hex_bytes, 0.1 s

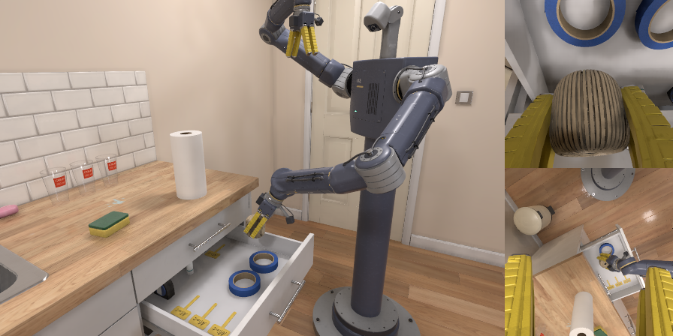R 196 -57 1260, 0 100 0, 44 0 -90, 110. L -13 569 1013, -49 85 19, -35 0 -94, 67. Camera 718, -1 31 95, 100 3 0

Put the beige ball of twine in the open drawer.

8008008008008008000027FB8088B880080080080E
